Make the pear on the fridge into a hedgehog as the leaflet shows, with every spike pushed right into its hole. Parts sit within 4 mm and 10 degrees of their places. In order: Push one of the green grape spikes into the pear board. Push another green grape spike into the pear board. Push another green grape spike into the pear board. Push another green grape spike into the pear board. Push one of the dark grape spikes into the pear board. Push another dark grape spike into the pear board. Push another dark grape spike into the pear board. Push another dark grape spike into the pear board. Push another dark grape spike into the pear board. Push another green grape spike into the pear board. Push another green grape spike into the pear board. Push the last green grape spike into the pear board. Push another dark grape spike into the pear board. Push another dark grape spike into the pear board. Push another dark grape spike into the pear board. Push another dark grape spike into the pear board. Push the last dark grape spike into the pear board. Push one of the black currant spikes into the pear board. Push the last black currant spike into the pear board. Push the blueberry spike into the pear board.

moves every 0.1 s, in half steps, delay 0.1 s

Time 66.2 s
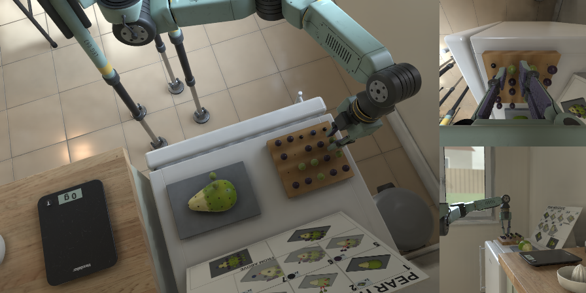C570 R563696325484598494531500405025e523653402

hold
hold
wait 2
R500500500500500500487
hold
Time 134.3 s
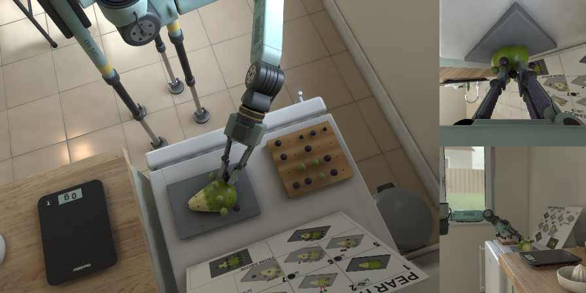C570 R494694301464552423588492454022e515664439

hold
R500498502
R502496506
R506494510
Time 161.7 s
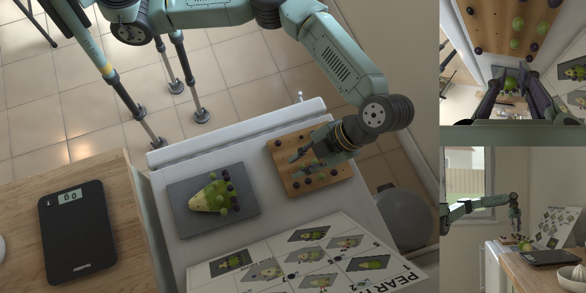C570 R537686305453587488540508409024e521646390

R527522511492530490500
R522526509494530490500
R514528505494526492500
R504530502496516494500
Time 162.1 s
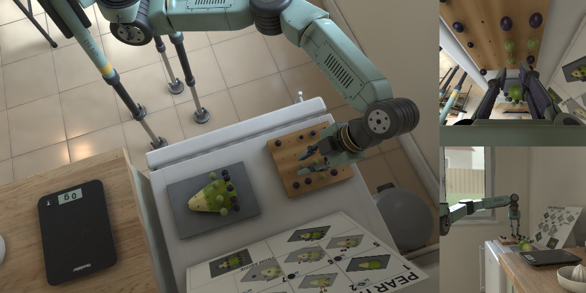C570 R542691307457590493519501402025e521648387

R500532504
R500526502
R500518500
R498508500
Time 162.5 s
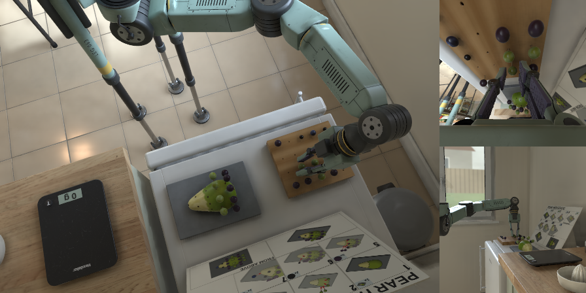C570 R543697307458591494514500401025e522651388

hold
hold
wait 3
R500502502
hold
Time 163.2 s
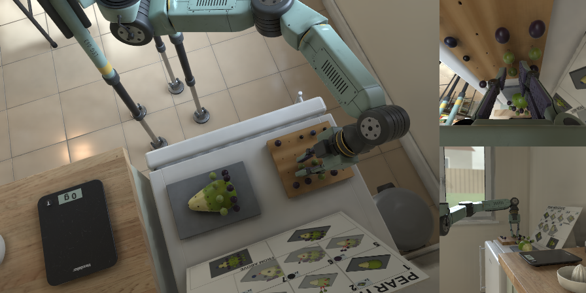C570 R542698307458591494514500401024e522651388

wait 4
R500500500500500500487
hold
hold
hold
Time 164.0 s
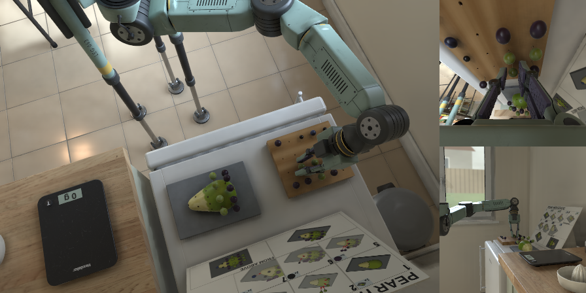C570 R542698307458591494514500401019e522651388

hold
hold
hold
hold
R500492500
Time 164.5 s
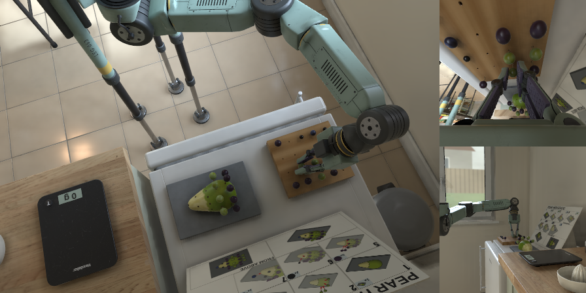C570 R542698307458591494514500401015e522651388

R498482500
R498466500500502500500
R498454500498506502500
R494456498490514506500
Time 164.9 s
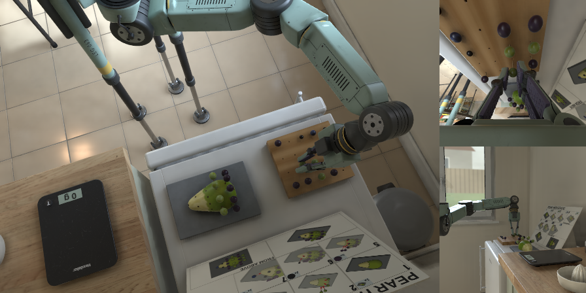C570 R542692307458591494513500401015e522649388

R488468497484524507500
R486478499482528509500
R484484499480528509500
R482488501480528507500
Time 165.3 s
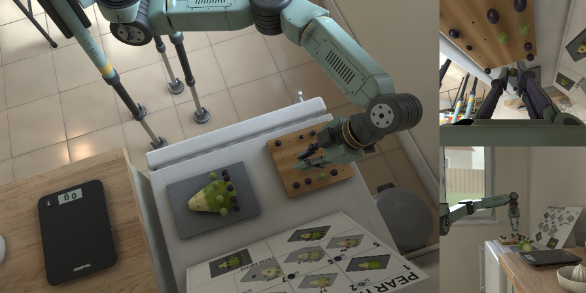C570 R540686307452587491496488401015e521648387

R480492503478528507500
R478494503478528507500
R476496501478526509500
R476500501478526507500
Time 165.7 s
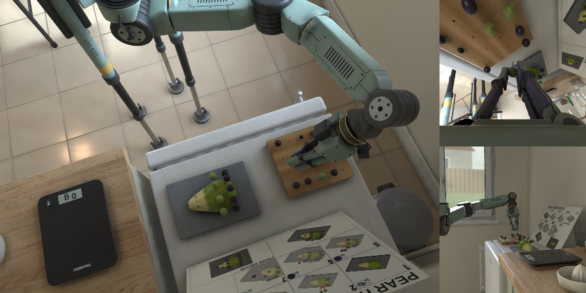C570 R535684308446583488477471407015e522652390

R476502501478526507500
R474506503476526507500
R474508503474524507500
R474512503474524507500
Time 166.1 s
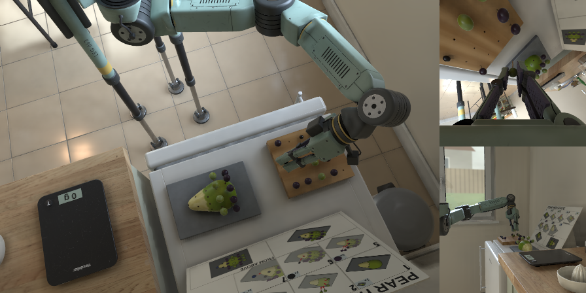C570 R530685308439578484462454420015e523657393

R472514503474524505500
R472514501474524505500
R472512501474524505500
R474512503474522505500
